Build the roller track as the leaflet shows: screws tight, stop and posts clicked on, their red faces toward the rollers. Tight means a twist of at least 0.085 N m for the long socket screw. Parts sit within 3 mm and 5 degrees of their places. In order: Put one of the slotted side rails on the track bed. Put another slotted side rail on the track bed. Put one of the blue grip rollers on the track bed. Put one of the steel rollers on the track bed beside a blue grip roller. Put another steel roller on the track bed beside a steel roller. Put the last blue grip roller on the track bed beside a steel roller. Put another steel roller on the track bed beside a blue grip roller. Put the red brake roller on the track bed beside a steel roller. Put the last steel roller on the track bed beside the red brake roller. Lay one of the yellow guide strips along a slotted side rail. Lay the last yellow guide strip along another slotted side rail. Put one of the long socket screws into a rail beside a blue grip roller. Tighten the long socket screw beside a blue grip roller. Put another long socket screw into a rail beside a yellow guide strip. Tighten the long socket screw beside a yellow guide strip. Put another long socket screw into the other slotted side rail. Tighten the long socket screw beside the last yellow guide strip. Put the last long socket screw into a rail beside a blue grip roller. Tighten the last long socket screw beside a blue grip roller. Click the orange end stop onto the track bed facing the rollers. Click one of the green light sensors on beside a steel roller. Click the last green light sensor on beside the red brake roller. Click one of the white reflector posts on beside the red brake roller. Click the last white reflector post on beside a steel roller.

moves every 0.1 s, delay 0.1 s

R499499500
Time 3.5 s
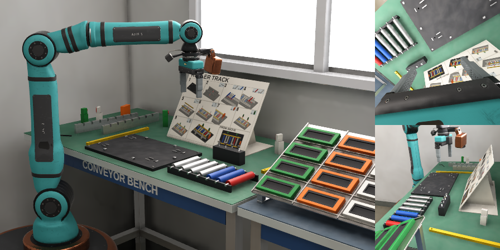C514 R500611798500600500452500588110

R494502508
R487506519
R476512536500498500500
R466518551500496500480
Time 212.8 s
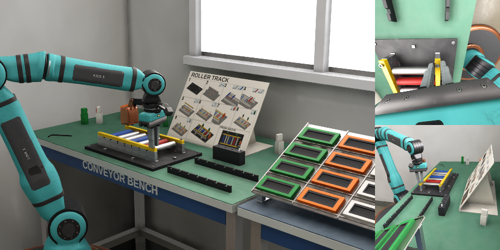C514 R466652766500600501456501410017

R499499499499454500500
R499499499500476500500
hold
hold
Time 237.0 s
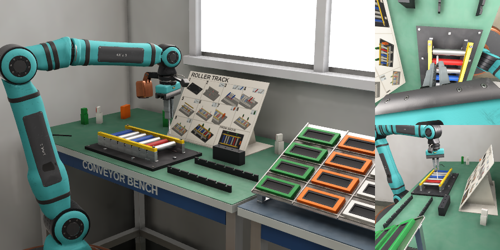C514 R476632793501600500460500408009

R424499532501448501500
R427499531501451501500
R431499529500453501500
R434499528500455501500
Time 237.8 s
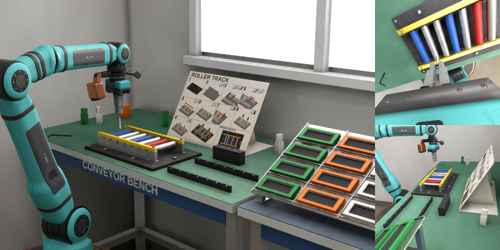C514 R428632813501600500566499425009

R455508520501484501500
R471508513501493501500
hold
R495501502500499501500
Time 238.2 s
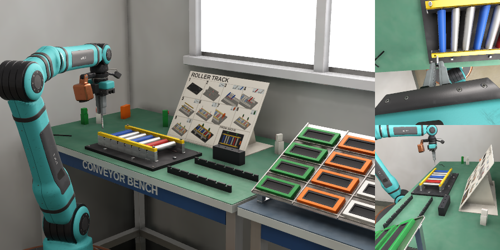C514 R411634820501600500582499443009

hold
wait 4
R500500500
hold
hold
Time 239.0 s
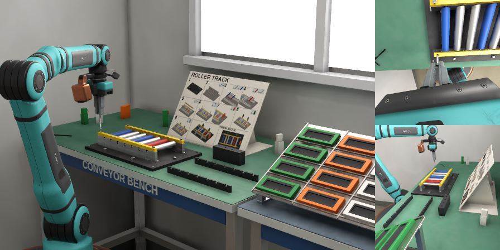C514 R410635820500600500583500444009

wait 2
R499501500
R499504500
R499506500
R499506499
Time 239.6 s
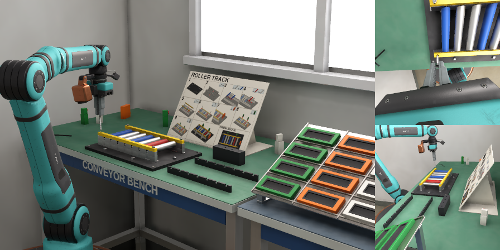C514 R410636820500600500583500444009

R499505499
R499505499
R500505500
R500505500
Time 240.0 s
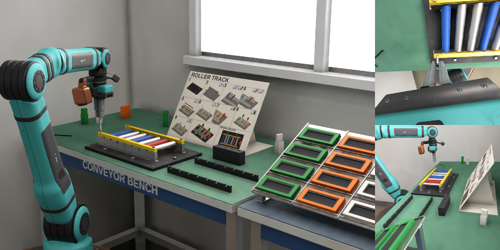C514 R410638820500600500583500444009

R500505500
R499505500
R499505500
R499505500
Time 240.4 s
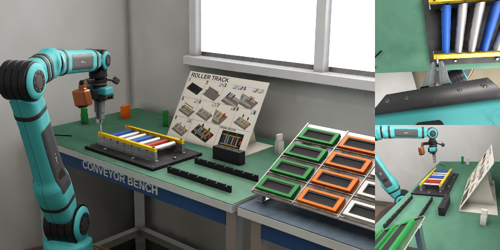C514 R410640820500600500583500444009

R500505500
R500505500
hold
hold
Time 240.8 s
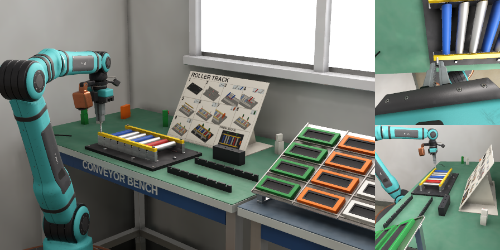C514 R410642820500600500583500444009

hold
R499508499
R499517499
R499523499
R499522500
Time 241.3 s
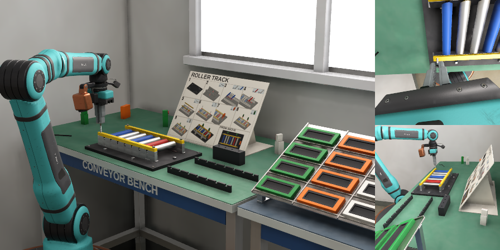C514 R410645820500600500583500444009

R499517500
R499512500
R500506500
hold
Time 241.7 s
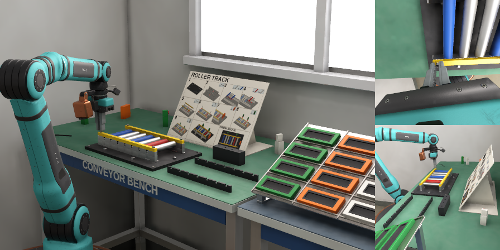C514 R410651820500600500583500444009

hold
R500500500500524500500
R500500500501547500500
R500500500501564500500
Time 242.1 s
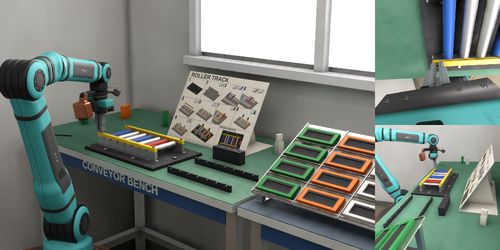C514 R410652820500600500580500440009

R500500500501567500500
R500500500500568500500
R500500500500568500500
R500500500500568500500
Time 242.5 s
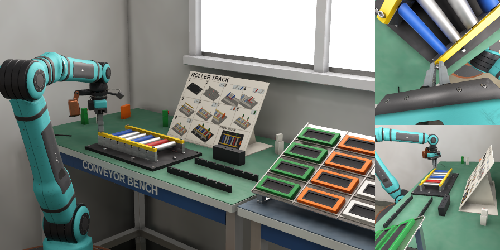C514 R410652820500600500516500401009

R500500500501568500500
R500500500501568500500
R500500500501567500500
R500500500500567500500
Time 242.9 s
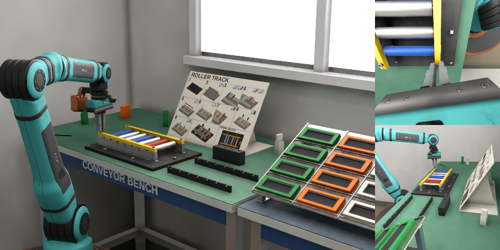C514 R410652820500600500439500421009

R500500500500567500500
R500500500500567500500
R500500500500567499500
R500500500500567499500
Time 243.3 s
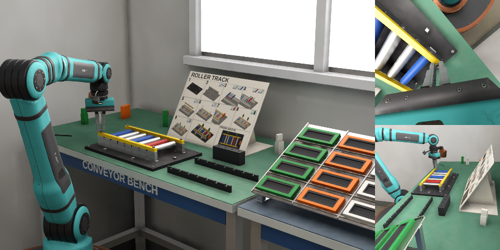C514 R410652821499600500401499489009

R499500500500567499500
R499500500500567499500
R499500500500567500500
R499500500500567500500
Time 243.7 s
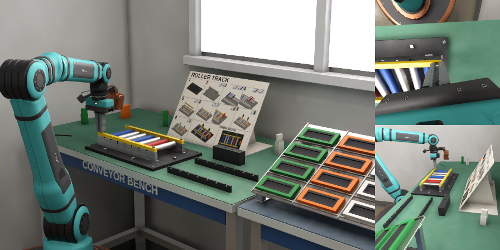C514 R410652820500600500423500564009

R499500500500567500500
R499500500500566500500
R499500500500566500500
R499500500500567500500
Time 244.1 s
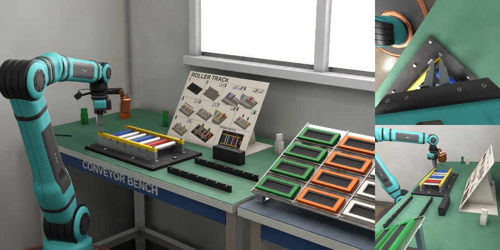C514 R410652820500600500492500600009

R499500500500567500500
R499500500500567500500
R499500500500567500500
R499500500500567501500
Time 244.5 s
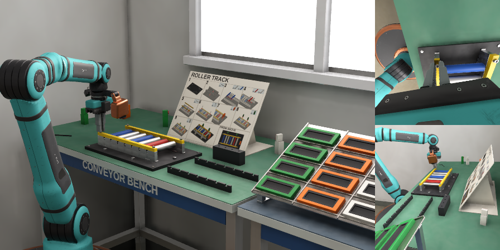C514 R410652820501600500566499575009

R499500500500567501500
R499500500500555501510
R499500500500534500508
hold
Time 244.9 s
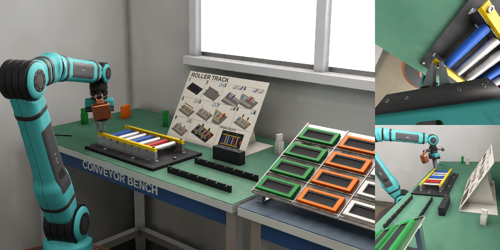C514 R410652820500600500600500507009

hold
R500499500500487500500
R500498500500465500500
R499497500500445500500
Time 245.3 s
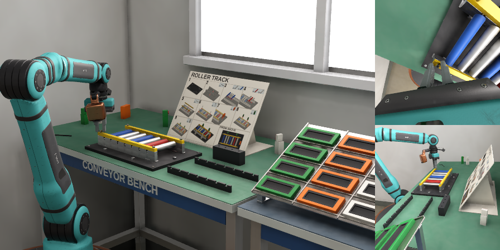C514 R410652820500600500600500498017

R499498499500434500500
R499499499500431500500
R499499500500430500500
R499499500500430499500
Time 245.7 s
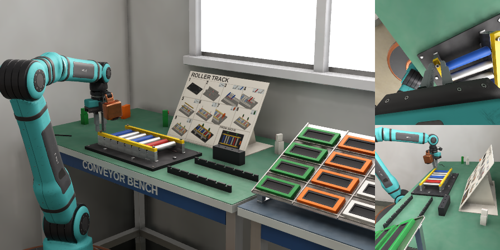C514 R410652820500600500578500563017

R499499500500431499500
R500499499500431499500
R500499499500431500500
R500499500500430500500
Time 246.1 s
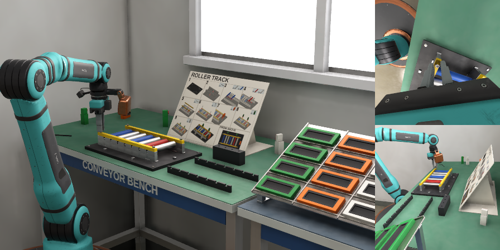C514 R410652820500600500516500599017

R499499500500431500500
R499500500500431500500
R499500499500431500500
R499499499500430500500
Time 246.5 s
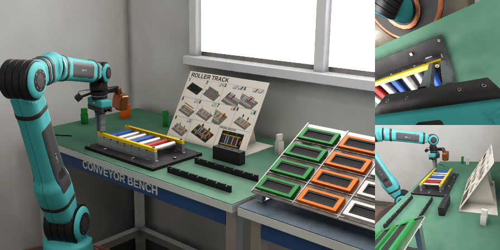C514 R410652821500600500430500572017

R499499500501430500500
R499499500500431500500
R500499500500431500500
R500499500500431500500
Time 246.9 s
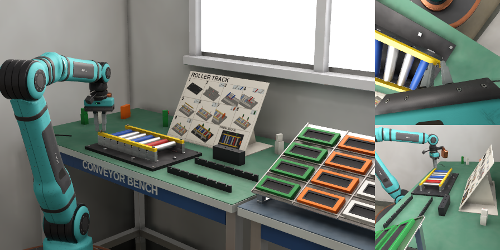C514 R410652820501600500400501496017

R500499500500431500500
R499500499500431500500
R499500499499431500500
R499499500499430500500
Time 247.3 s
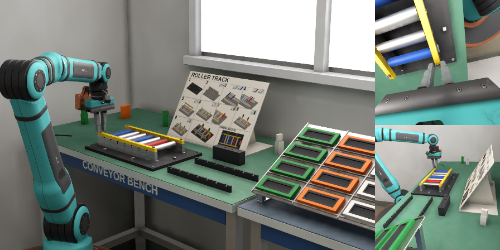C514 R410652821501600501435501424017

R500499500499430500500
R500499500500431500500
R499500500500431500500
R499499500500431500500
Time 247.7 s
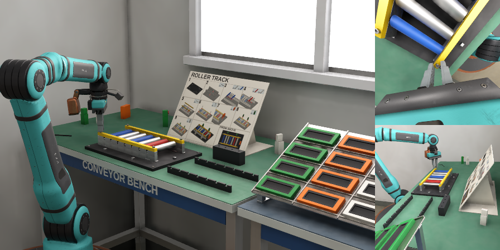C514 R410652820500600500513500401017

R499499500500431499500
R500499500500443499483
R499499499500465499500
hold
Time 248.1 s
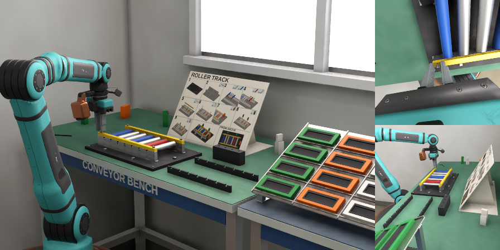C514 R410652821500600501580500440009

R499500499499497500500
hold
hold
R499500499500524500500
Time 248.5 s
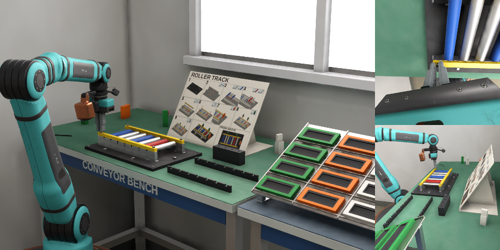C514 R410652821500600500587500451008

R499500499500546500500
R499500499500565500500
R499500499500569501500
R499500500500570501500
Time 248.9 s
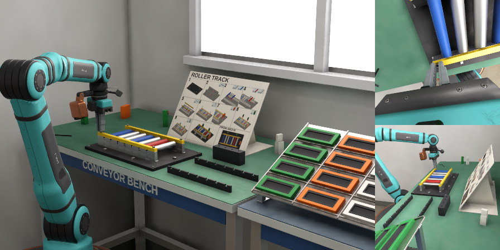C514 R410652821501600500560500420008

R499500500500570501500
R499500500500570500500
R499500500501570500500
R499500500501569500500
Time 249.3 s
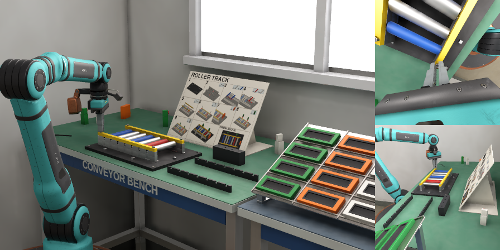C514 R411652820500600500480500402008

R499500500501569500500
R499500500501569500500
R499500500500569500500
R499500500500569500500
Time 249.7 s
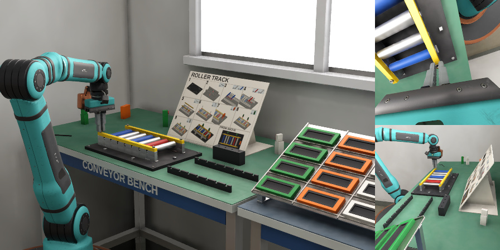C514 R410652820500600500415500448008

R499500500500569500500
R499500500500570499500
R500500500500570499500
R500500500500570499500
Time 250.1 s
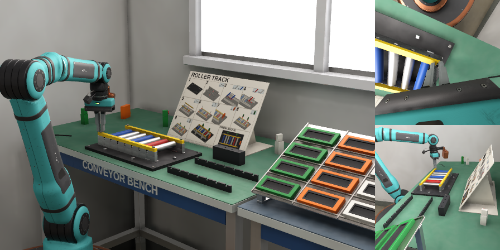C514 R410652820500600500404500528008

R500500500500569500500
R500500500500569500500
R500500500500569500500
R500500500500569499500
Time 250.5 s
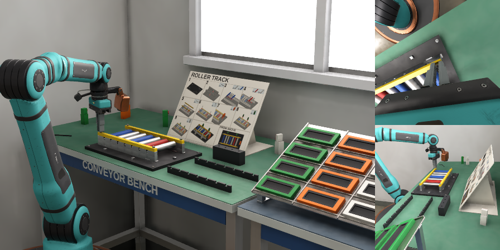C514 R410652820499600500456499590008

R500500500500569499500
R500500500500569500500
R500500500500569500500
R500500500499570500500
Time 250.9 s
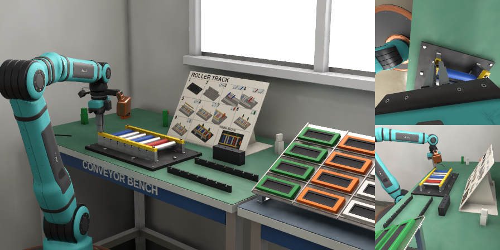C514 R410652820500600501537499593008

R500500500499570500500
R500500499500569500500
R500500499500565500510
R500500499500546500500
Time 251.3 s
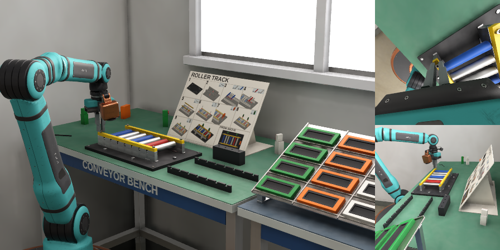C514 R410652821500600500594499535008

R499500499500524501500
R499499500
R499499500500497500500
R499499500500477500500
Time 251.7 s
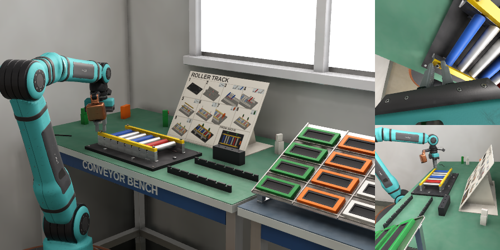C514 R410652820500600501600500495018

R499499500500455500500
R499499500500438500500
R500499500500432499500
R500499500500430499500
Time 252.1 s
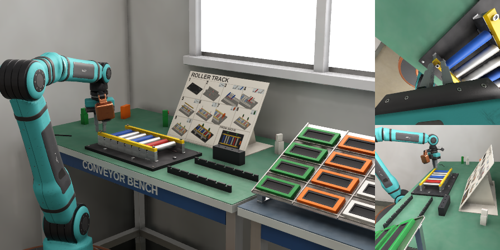C514 R410652821500600500593500536018

R499499499500430499500
R499499499500430499500
R499499499500431500500
R499499500500431500500
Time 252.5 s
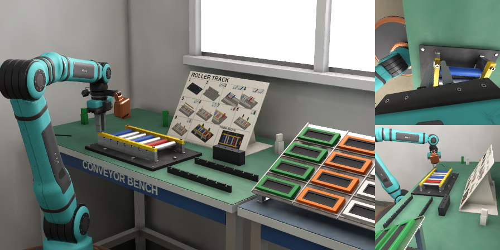C514 R410652820500600500536500593018

R499500500500431500500
R499500500500431500500
R500499499501431500500
R500499500501431500500
